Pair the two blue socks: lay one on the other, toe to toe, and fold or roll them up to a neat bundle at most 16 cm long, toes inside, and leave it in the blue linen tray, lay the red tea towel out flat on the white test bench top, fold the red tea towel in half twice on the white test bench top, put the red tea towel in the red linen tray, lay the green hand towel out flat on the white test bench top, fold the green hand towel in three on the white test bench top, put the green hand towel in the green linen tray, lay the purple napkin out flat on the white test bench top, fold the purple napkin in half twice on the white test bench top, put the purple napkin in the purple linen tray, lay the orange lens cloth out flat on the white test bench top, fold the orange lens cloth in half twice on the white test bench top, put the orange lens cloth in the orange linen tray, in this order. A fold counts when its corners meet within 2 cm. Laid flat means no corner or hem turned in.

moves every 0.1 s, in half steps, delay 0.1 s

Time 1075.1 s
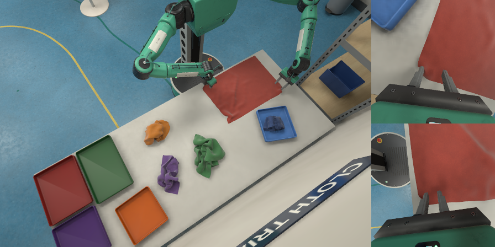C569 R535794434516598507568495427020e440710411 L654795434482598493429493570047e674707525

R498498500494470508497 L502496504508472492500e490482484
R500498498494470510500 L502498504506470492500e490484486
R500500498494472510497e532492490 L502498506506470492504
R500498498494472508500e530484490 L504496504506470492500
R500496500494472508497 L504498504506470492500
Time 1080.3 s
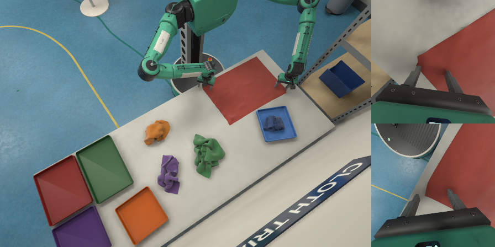C569 R527800435497600501596503471075e446708409 L659799435500600501403500523064e670701519

R500450502498508500500 L484434532498518500496
R500456502498516500497 L478442548500526500493e512462538
R500464500500520500500 L476448552502530500500
R500466498500522498496e492484506 L474448552502530500497
R500466498500522498500 L472452554500530500500
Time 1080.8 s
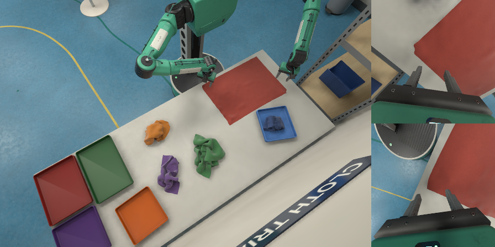C569 R527788435498600501592502460060e442704410 L654783445500600500409500542055e674691531

R498468500498522498496 L470460558500528500500
R498468500498524500500 L468472562500526500500e512480542
R500468500500524500500 L464482566500522500500e510482540
R502472498500522498500 L462490568502520502500e510490540
R500476498500522498497 L460492568502520502497e510496540
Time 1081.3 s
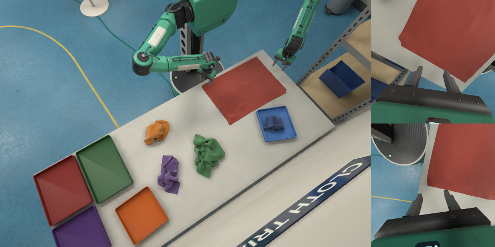C569 R527780434500600500581501441056e440700412 L646775461500600499422501562055e677686544

R500478498500522500500 L460492568500520500507e508496540
R502482498500522500500 L460492568500520500500e508496538
R504484498500524500500 L458494568502520500500e506498536
R504484496500524500500 L458492568502520500500e506498534
R502484496500522500500 L460492568500520500500e506500536
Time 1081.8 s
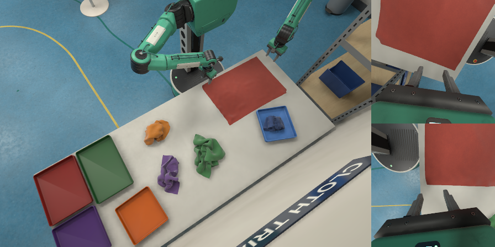C569 R528775433500600500568500427053e439699412 L636774477500600500433500575052e679685553

R502484496498522500497 L462490564500520500503e506498534
R500488498498518502500 L468496554500516502500e504502526
R500492498500512500500 L478498540502512502495e502502518
R502496500500506500500 L488498522
R500498500
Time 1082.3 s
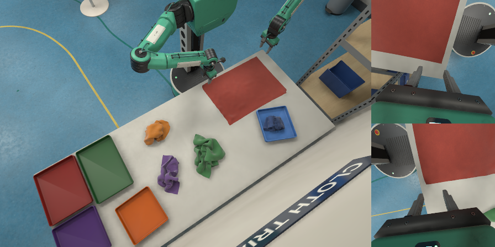C569 R528772432500600500554500416050e439697412 L627772493499600500447500585050e680685562

L498498502500500500500
hold
L500498502
hold
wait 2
R500504504500496500497 L504502488500496500500
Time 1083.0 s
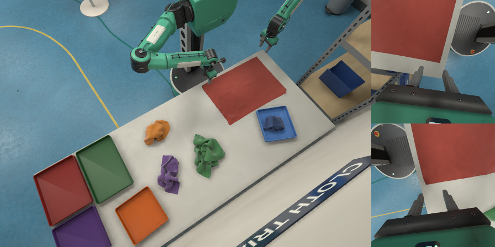C569 R528772431500600500553500415050e439697412 L627772493499600500447499585050e680685562

R502508504500490500492 L510504474500490500500
R504516504500484500500 L518508458500484500500
R506522504500480500494 L524512448500480500500
R506524506500478500500 L526514442500478500500
R506522506500476500494 L526512442498478498500e492500454
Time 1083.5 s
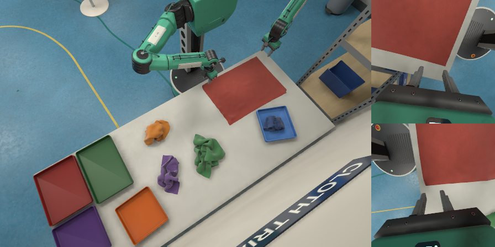C569 R529776432499600500564500423036e442699411 L631775483499600501436499577050e680686554

R506522506500476498500 L526512442498478498500e490500454
R506522506500478498495 L526512442500478500500e490504454
R506522506500478500500 L526512442500478500500
R508522506500478500494 L526512442498478500500
R508522506500478500500 L526512442498478500500
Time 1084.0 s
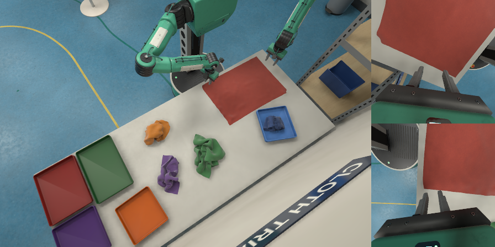C569 R531782433500600500577500437025e445701410 L638778468499600501423499564050e678687544

R506522506500478500495 L528514442500478500500
R506522506500478500500 L526512442500478498500e486510452
R506524506500478500496 L526514444498478498500e484510452
R504526506500478500500 L526514444498478500500e484514454
R502530506500480500500 L526518444498478500500
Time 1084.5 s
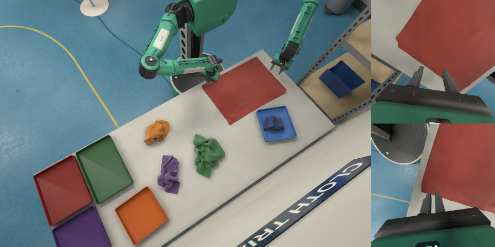C569 R533789435499600500590501456010e450705408 L646783451500600500411499545050e674691530

R498534504500482498500 L524520444500480500500
R492540504500484498500 L522526446500482498500
R484538506500488500500 L522530448498482498500
R478532508498490500503e494510502 L522534452498482500500e480530454
R468520512 L518542466500486500500
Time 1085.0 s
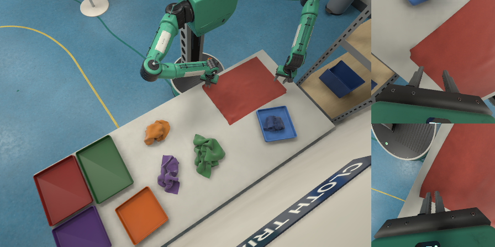C569 R531799435500600501595501470010e449709407 L652790435499600500404499528050e669698518

R460510514500498500495 L512548478498492498500
R464504512 L504544492498496498500
R474500508 L500534498
R486498504 L502518502
hold
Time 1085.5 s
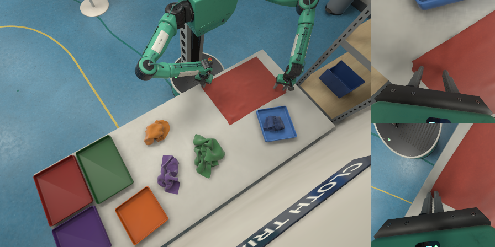C569 R523802438500600500596500471006e443710410 L655800431500600500402500522050e667704514

L500498502
hold
hold
R500500502
R500502502
R500504502
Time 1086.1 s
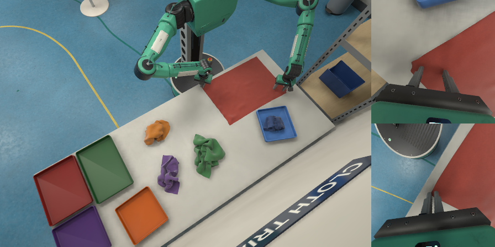C569 R523802438500600500596500471006e442710410 L655801431500600500403500522050e667705514

R500504502
R500502502
R500502502
R500504502
hold
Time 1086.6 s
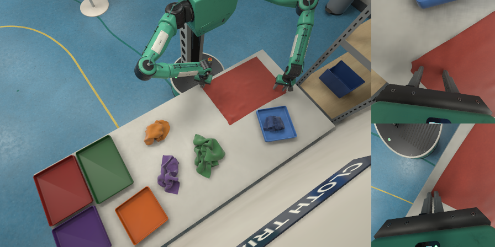C569 R523803438500600500596500471006e442711410 L655801431500600500403500522050e667705514

hold
R500504502
L500500502
L500504502
L500506502
L500506502
R498502502 L500504502
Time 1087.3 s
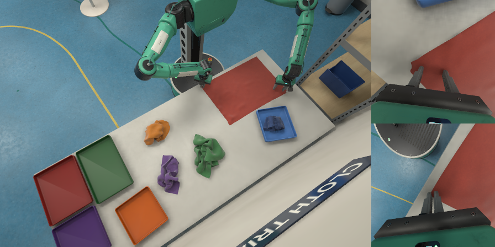C569 R523803438500600500596500471006e442711410 L655802431500600500403500522050e667705514

L500504502500500500494
R500502502 L496502502
L494500504500500500490
L492502504
R500504502 L492504504500500502490
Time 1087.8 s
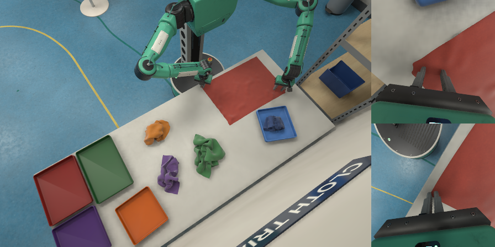C569 R523803438500600500596500471006e442711410 L654803431500600500402500522039e667706514

L492504504500500502490
L492504504500500500495
R500502502 L490506504
L490506506502500502493
L492504506502500502500
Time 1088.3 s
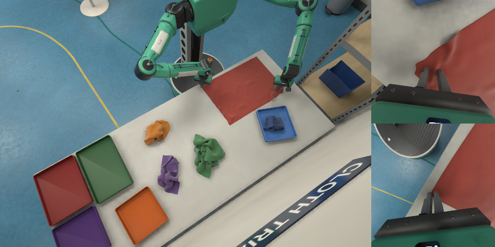C569 R523803438500600500596500471006e442711410 L652803431500600500402500522017e667706513

L492504506500500500494
R500504502 L490506506
L490506506500500502496
R498502502 L492504504
L492504504502500502495
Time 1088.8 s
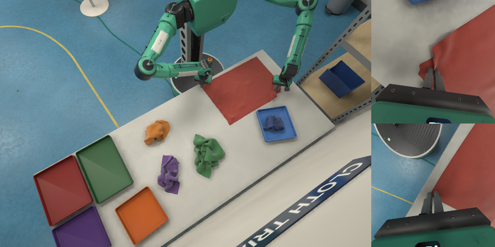C569 R523803438500600500596500471006e442711410 L650803432500600499402500522005e667705514

L492506504
L494504504
R500504502
hold
hold
R500502502
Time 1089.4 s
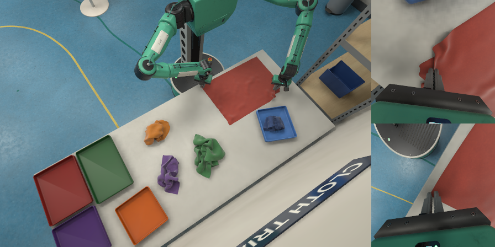C569 R523803438500600500596500471006e442711410 L649803432500600500402500522002e667705513

L498502504500500498500
L498500504498500492500
L498494502496500484500
R498504502 L498486502496500478500
L498480502494500474500e492486492
R498502502 L498478500494500472500e492492492
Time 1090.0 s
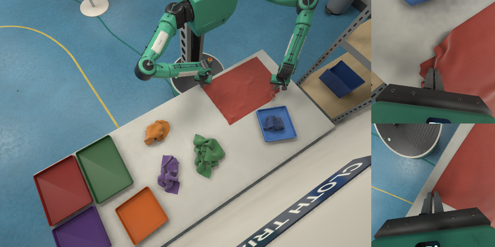C569 R523803438500600500596500471006e442711410 L649802432510599498403510522002e666702512

L498480500494500472500e490492488
L498478500494500472500e492496490
L498480502494500472500e490498488
L498480502494500472500
R500504502 L498482500494500474500
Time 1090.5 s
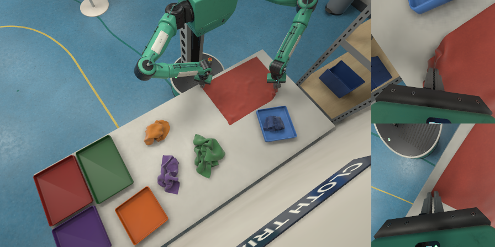C569 R523803438500600500596500471006e442711410 L649797432535593492409536521002e664699510

L498486500494500480500e490500486
R500502502 L498492502498500488500e498510494
hold
hold
R498504502
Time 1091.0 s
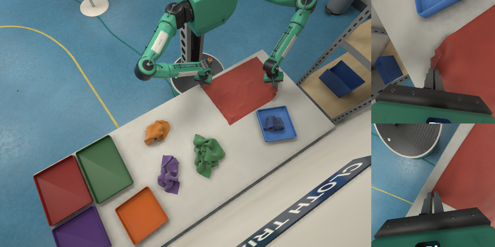C569 R523803438500600500596500471006e442711410 L648794432548587489415549519002e662698508

hold
R500502502
hold
L502498502
hold
hold
L500500502
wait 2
L498506502500500502500
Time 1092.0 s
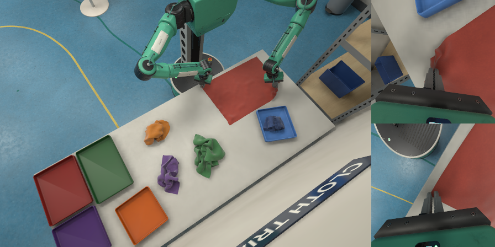C569 R523803438500600500596500471006e442711410 L648794432548587489415549519002e662699508

L494512504500500506500
L494520504502500512500
L492524504504500516500
R500504502 L496520504504500524500
L500510502504502530500
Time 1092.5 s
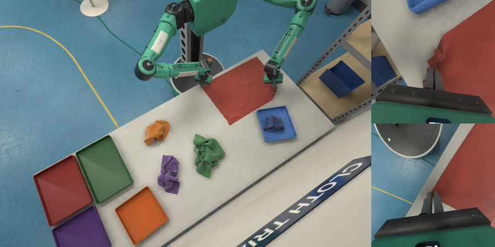C569 R523803438500600500596500471006e442711410 L647799432537593492410538520002e664703510

R500502502 L502506502506500532500
L502506500508500532500
L502506500508500532500
L504506502506500532500e510524512
L504504502504500526500
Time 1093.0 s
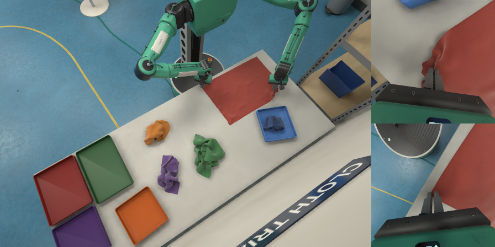C569 R523803438500600500596500471006e442711410 L648801432508600498403509522002e668709515

L500502502504500518500
R498504502 L500500502502500510500
L500498502
hold
R498502502
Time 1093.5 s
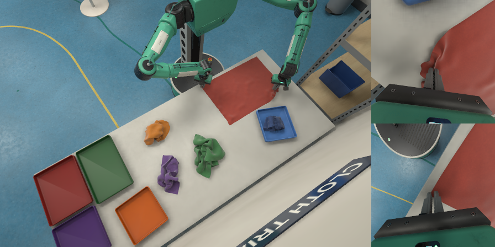C569 R523803438500600500596500471006e442711410 L648801432500600500402500522002e669711516

L500498502500500500514
L504498500500500500509
R500504502 L508498500500500500517
L508500500
L508500500500500500508
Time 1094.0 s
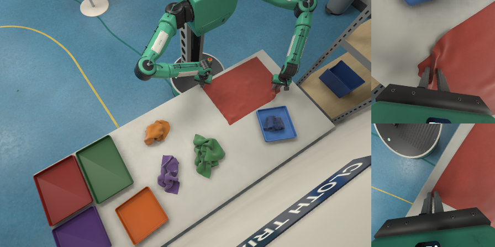C569 R523803438500600500596500471006e442711410 L649801432500600500402500522019e669711516

R498502502 L508498500
L510498500500500500508
L510500500
L508500500500500500509
R500504502 L508500498
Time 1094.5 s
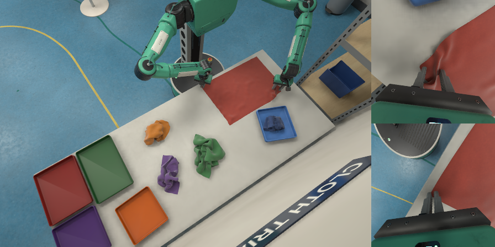C569 R523803438500600500596500471006e442711410 L652802432499600500402500522044e669712517

L508500498500500500508
L508502500
R498502502 L510500500
hold
hold
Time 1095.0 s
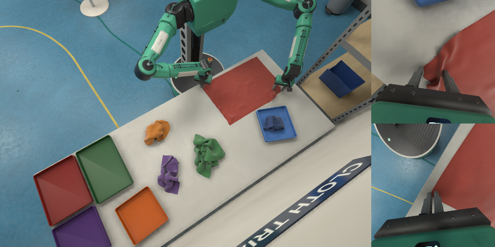C569 R523803438500600500596500471006e442711410 L654802431499600500402499522052e669713517

hold
R500490502500500500503 L500484502
R500474502500500500505 L500466502500500500503
R500454500 L496446504500502500500
R502442500500502500508 L494440512498506500503
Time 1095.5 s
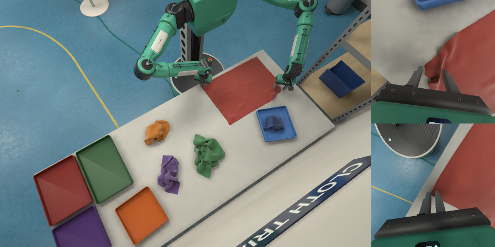C569 R523799438500600500596500471011e441710410 L654798431499600500403499522055e670711517

R506452494500510496500 L490452526492514498500
R512468488502518490508 L486472542488522498500e524476548
R514478484502524488500 L482482550488528498500
R516480484502524486508 L482482552488530498504
R516482482500524486500 L484484552488528498500
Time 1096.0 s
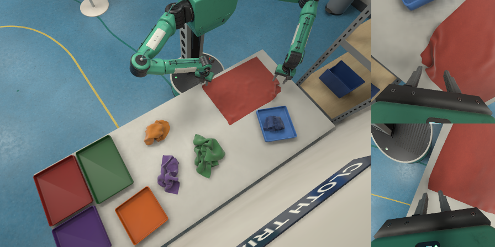C569 R526789435507600501591494458035e436707413 L650788440501600492408504539061e675704528

R516482482500524486508 L482484552488528498500
R516482482502524486500e486496508 L480484552486528498500
R516482482502526486507 L480484552486528498504
R514482482502526486500 L482484552488528498500
R516482482502524486508 L482484552488530498500
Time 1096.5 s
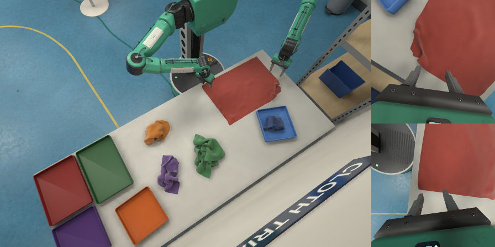C569 R530785429520598499577484439050e431706415 L646784453499598479422512561065e681702545

R516482482502524488500 L480484552488530498500e510498560
R516482482500524488508 L480484552488528498504e508498562
R514482482500524486500e490500506 L482484550488528498500e508502564
R514482482502522486504 L484484550488528498500e506506564
R512486486502518490500 L486486542490522498500
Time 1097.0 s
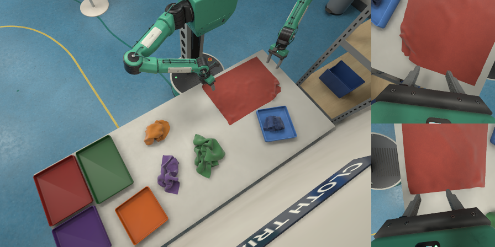C569 R535780423532595495557476422070e427707418 L640780468494594468443523579069e684703566

R508492490500514492500 L488490530492516500500
R504496494500508496500 L494494514496508500500
R500498500 L498498506500502500504
hold
hold
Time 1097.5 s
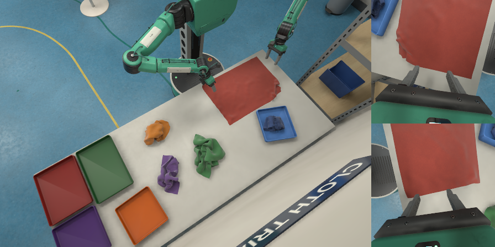C569 R536779422535594493551475418070e426707418 L639779472492593465449526582073e684704571

L498498502500500500497
hold
hold
hold
B495500500
B483501499
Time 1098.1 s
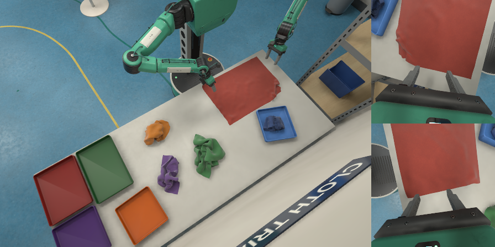C569 R536779422535594493551475418070e426707419 L639779472492594466449526582070e684703572

L498496504 B471501499
B467501499
B474501499
hold
hold
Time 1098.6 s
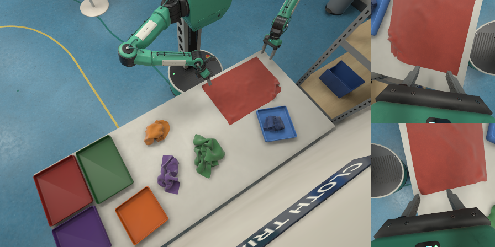C569 R528778434535593492551474418070e419707429 L632777484492593465449526582070e678703582

hold
hold
hold
hold
hold
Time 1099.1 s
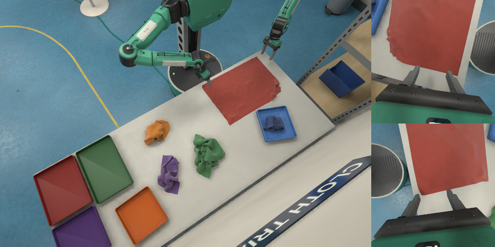C569 R529779433535593493551475418070e419707430 L632778483492593465449526582070e678703582

hold
hold
hold
R496506506494500496505 L494504510494500498503
R494514510490500494508 L490514518490500494508
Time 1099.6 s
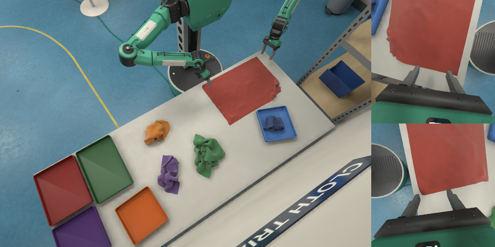C569 R529779433535593492551474418070e419708430 L632779483492593465449526582071e678704583

R492524516484500490500 L486524528484500490500
R490530516478500488505 L482532534480500486505
R488534518476500486500 L480534536478500486500
R488534518478498484505 L480534536478498486505
R488534520478498486500 L480534536478498488500
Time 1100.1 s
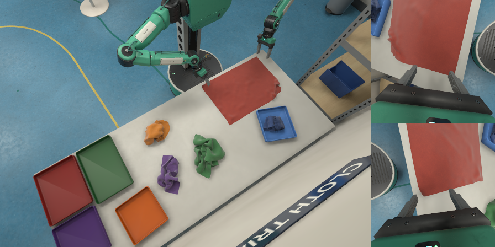C569 R527787437544587477547455424088e414715433 L628786490501587450453545576088e678712592

R488534520476500486506 L478534536476500486506
R490534518476500484500 L480534536476500486500
R490534518478500484504 L480534536478500486504
R490536516480500488500 L482536532478500486500
R492540512482500490500 L484538528480500488500
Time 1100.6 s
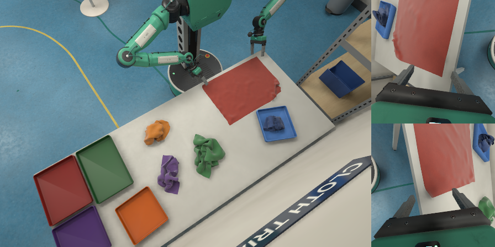C569 R524796442555573461540435435098e411725436 L623796500512574433460565565098e676723600

R498546506488498492500e512530496 L490548516488500494500
R500548500 L496550504e500524480
R500542498 L500544498
R500530500 L502530498
R500516502 L500516502
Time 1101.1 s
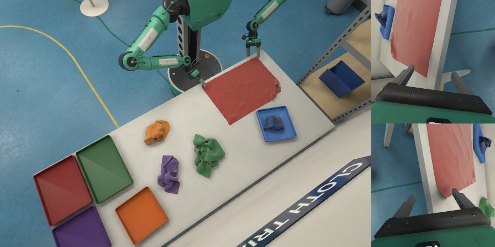C569 R523808442559568456538429440098e414731435 L621808502515568428462571560098e675730597

L500504502
hold
R498498500
hold
hold
L498498500
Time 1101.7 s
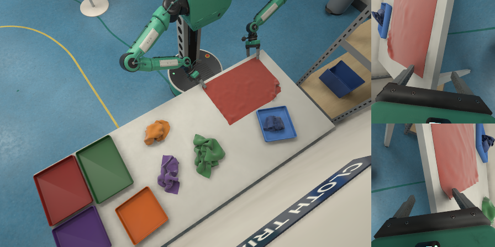C569 R523810442559568456538429440098e414731435 L621810502515568429462571560098e675730597

L498496500
hold
hold
hold
R500500502 L500502502
R500502502 L500504502
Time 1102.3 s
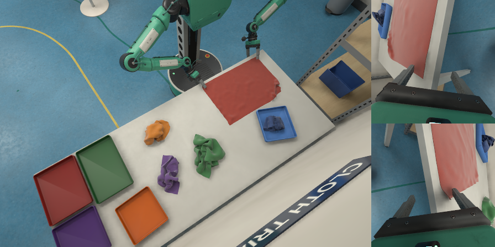C569 R523810442559568456538429440098e414731435 L621809502515568429462571560098e675730597

R500504500 L500504500
R498504500 L498504500
R498504502 L498504502
R498504502 L498504502
R500502502
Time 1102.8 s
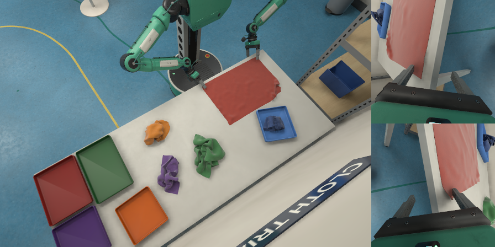C569 R523811442559568456538429441098e414732435 L621811502515568428462571560098e675731596

L500500502
hold
hold
L500504502
R498502502502500502495 L502508504500500500495
R496500506 L498506508
